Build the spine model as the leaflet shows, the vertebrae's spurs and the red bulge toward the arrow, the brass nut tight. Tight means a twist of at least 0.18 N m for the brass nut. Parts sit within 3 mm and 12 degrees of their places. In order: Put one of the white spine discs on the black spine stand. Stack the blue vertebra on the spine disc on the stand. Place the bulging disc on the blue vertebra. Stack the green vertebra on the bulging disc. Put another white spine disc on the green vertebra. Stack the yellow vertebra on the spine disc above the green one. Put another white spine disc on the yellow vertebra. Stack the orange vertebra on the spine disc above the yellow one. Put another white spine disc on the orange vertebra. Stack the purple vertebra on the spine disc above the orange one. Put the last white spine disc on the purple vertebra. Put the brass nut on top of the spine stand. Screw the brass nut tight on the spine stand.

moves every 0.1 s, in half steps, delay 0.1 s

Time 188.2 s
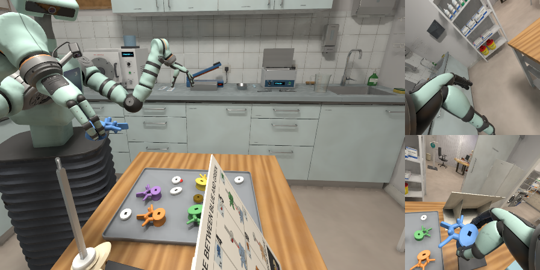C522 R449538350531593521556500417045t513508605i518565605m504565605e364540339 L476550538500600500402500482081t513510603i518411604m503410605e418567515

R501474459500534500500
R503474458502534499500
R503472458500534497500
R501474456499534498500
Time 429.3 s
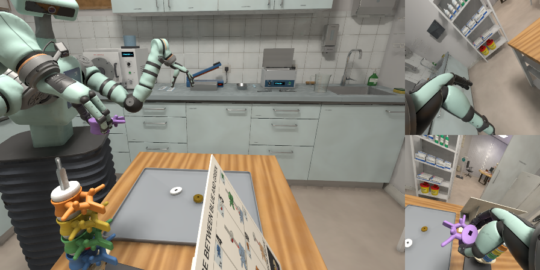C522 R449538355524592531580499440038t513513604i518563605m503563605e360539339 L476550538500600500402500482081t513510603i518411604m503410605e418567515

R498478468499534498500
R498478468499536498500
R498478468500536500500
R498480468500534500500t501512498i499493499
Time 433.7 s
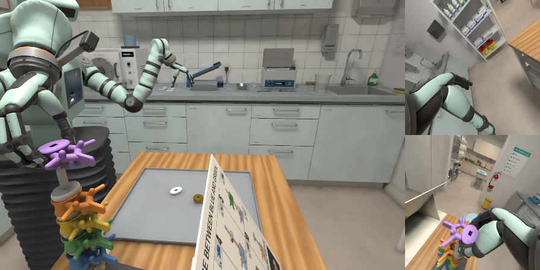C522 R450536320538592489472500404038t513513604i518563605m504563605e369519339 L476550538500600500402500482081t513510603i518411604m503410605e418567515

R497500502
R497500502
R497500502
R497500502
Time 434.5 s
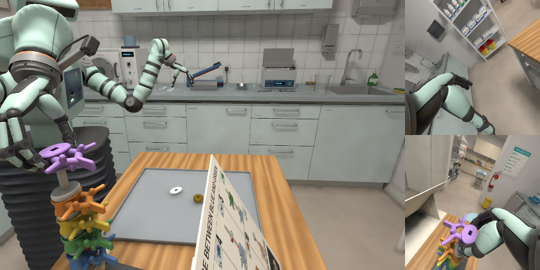C522 R449538320538592489472500404038t514513604i518563605m504563605e369520339 L476550538500600500402500482081t513510603i518411604m503410605e418567515

R498498501
hold
R497500502
R497500502
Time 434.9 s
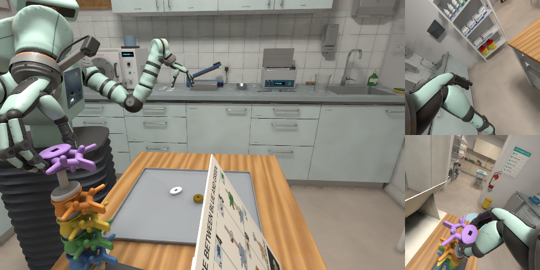C522 R450538320538592489472500404038t514513605i518563605m504563605e369520339 L476550538500600500402500482081t513510603i518411604m503410605e418567515

R497500502
R497502502
R497502502
R497500502
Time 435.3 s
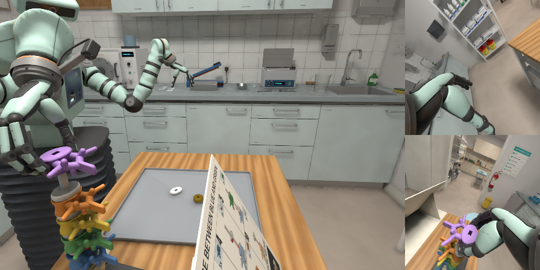C522 R450539320538592489472500404038t513513605i518563605m504563605e368520339 L476550538500600500402500482081t513510603i518411604m503410605e418567515

R497500502
R497502502
R498502501
R498500501
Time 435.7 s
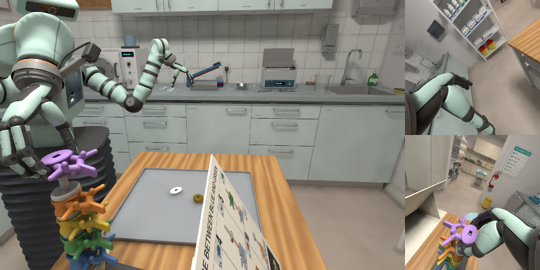C522 R450541320538592489472500404038t513513605i518563605m504563605e368520339 L476550538500600500402500482081t513510603i518411604m503410605e418567515

R497500502
R497502502
R498504501t500511498
R497506502
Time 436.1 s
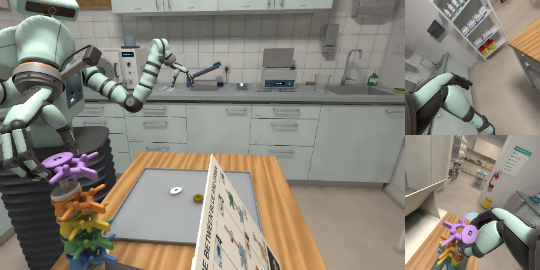C522 R450542320538592489472500404038t513513604i518563605m504563605e368521339 L476550538500600500402500482081t513510603i518411604m503410605e418567515

R497506502
R498506501
R498508501
R496508501
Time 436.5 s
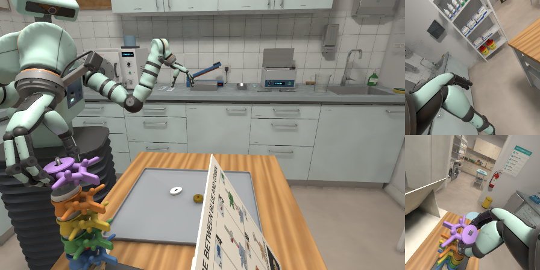C522 R450544320538592489472500404038t512513604i518563605m504563605e368521338 L476550538500600500402500482081t513510603i518411604m503410605e418567515

R496508501
R497508502
R497506502
hold
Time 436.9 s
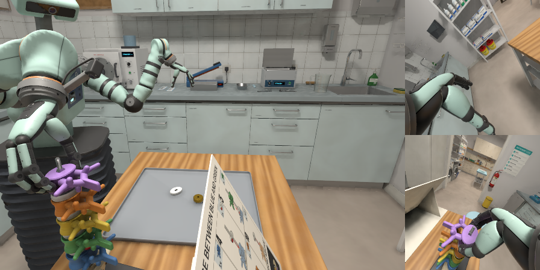C522 R450547320538592489472500404038t513513604i518563605m504563605e367522338 L476550538500600500402500482081t513510603i518411604m503410605e418567515

R497498502
R497500502
R498500501
R498500501
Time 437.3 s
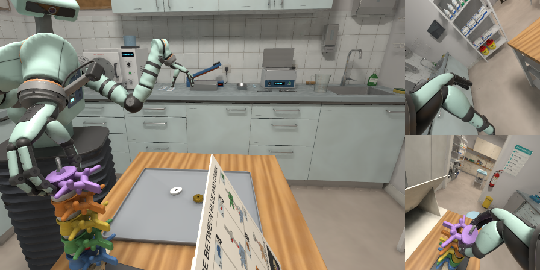C522 R450547320538592489472500404038t513513604i518563605m504563605e367522338 L476550538500600500402500482081t513510603i518411604m503410605e418567515

R498502501t501512498i499493499
Rt501514498i499492499
R498496501t501515498i499491499m500495499
hold
hold
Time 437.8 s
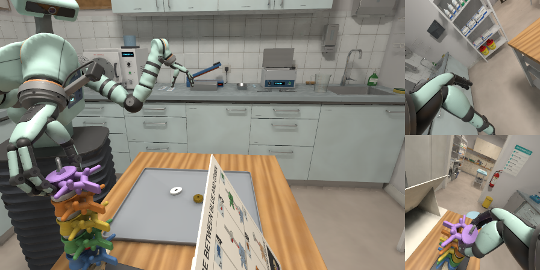C522 R450547320538592489472500404037t513514604i517563606m504563605e367522338 L476550538500600500402500482081t513510603i518411604m503410605e418567515

Ri500491498
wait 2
Rt501511498i500493499m500496499
Rt500504500i500498500m500499500
Rt500499500i500501500m500501500
Rt500499500i500501500
Rt500498500i500502500m500502500
Rt500498500i500502500m500503500
Rt500495500i500506500m500506500
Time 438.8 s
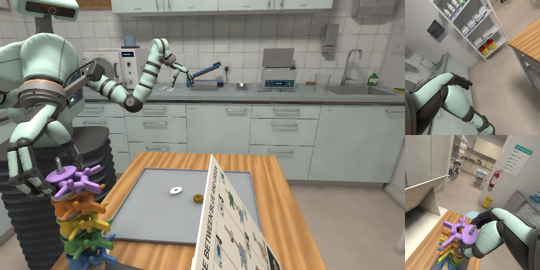C522 R450547320538592489472500404042t513511605i518566605m503566605e367522338 L476550538500600500402500482081t513510603i518411604m503410605e418567515

Rt500490500i500511500m500511500
Rt500492500m500509500
hold
hold
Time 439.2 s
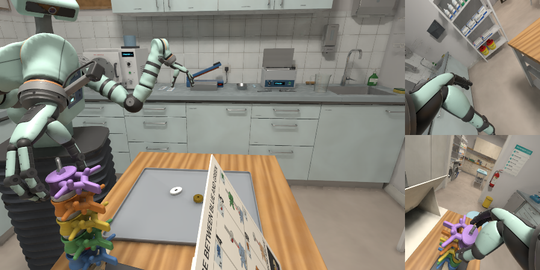C522 R450547320538592489472500404062t513502605i518576606m503576605e367522338 L476550538500600500402500482081t513510603i518411604m503410605e418567515

hold
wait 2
R483496508500496500500e489520499
R470498513500492500500e479538499
R456500519500488500500
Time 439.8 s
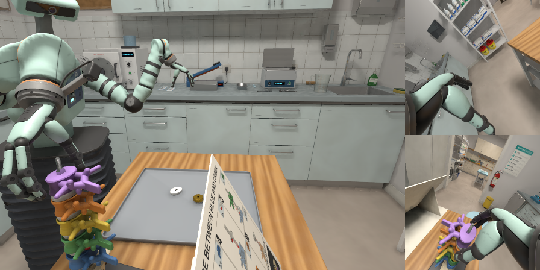C522 R447547321539592490475500403062t513502605i518576606m503576605e364526338 L476550538500600500402500482081t513510603i518411604m503410605e418567515

R446502524501484502500
R443510537502476503500
R451520551502470503500
R475532560501466502500
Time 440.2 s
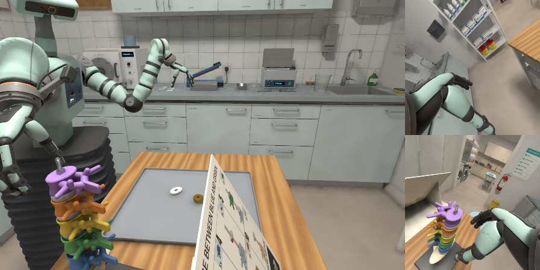C522 R436550329539592497492501400062t513502605i518576606m503576605e352536340 L476550538500600500402500482081t513510603i518411604m503410605e418567515

R499544564503466500500e487562513
R519550567503466500500e505556509
R530552565502466499500t500498500i500502500m500502500e510540507
R536552563502468499500
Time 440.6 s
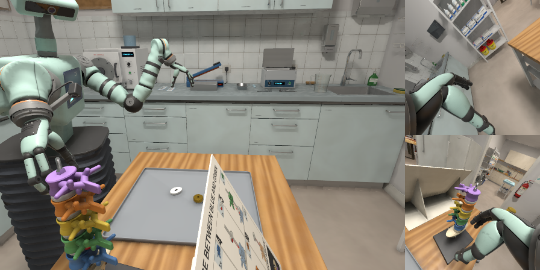C522 R439562343538592508518501402063t513501605i518577606m503577605e351547342 L476551538500600500402500482081t513510603i518411604m503410605e418567515

R539550563503470498500t500498500i500503500m500503500
R539548563503472498500t500497500i500503500m500503500
R540550562502474499500i500503500m500503500
R542550564502476499500t500497500i500503500m500504500
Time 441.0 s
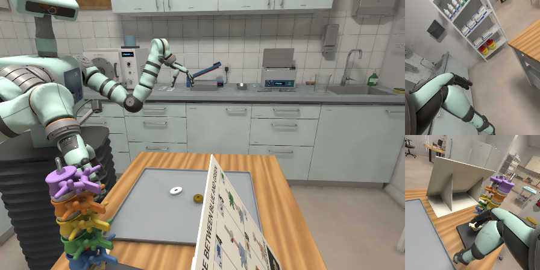C522 R448574357536592517538502408070t513498604i518581606m503580605e358554343 L476550538500600500402500482081t513510603i518411604m503410605e418567515

R541546567502478499500t500497500i500503500
R541544567502482499500t500496500i500504500m500504500
R541544567500484497500
R543544568500486497500t500497499i500503499m500504500e560530509
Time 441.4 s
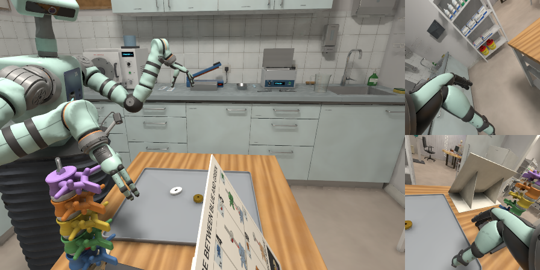C522 R458585372534592522551502414079t513493604i518586605m503585605e369558343 L476550538500600500402500482081t513510603i518411604m503410605e418567515

R543542568502486499500t500498499e565534515
R541542569502488499500t500496499i500503499m500504500e564538521
R541542569500490500500
R541540569500490500500
